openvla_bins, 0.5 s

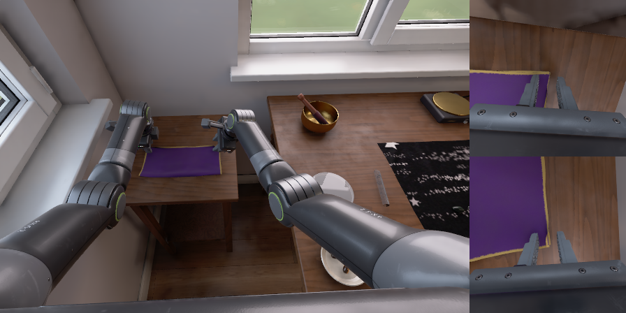R -68 -46 849, -42 27 87, -4 -96 28, 28. L -314 -39 848, -15 41 90, -4 -91 41, 28. Camera 1375, 0 -60 -80

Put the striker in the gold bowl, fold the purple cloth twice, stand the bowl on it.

139 98 121 126 131 135 66 127 103 123 127 136 139 71
